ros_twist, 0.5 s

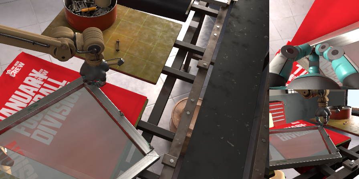R 732 -159 59, -1 0 -100, -64 -77 0, 10, tips 0 -17 118, 12 7 118, -13 7 119. Camera 542 -850 1001, 27 52 -81, 92 -39 6

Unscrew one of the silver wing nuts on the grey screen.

twist: {linear: {x: 0.000, y: 0.001, z: 0.000}, angular: {x: 0.00, y: 0.00, z: 2.01}}
gripper: {position: 0.000}
thumb: {thumb_x: 0.000, thumb_y: 0.002, thumb_z: -0.001}
index: {index_x: -0.002, index_y: -0.001, index_z: -0.001}
middle: {middle_x: 0.003, middle_y: -0.002, middle_z: -0.004}
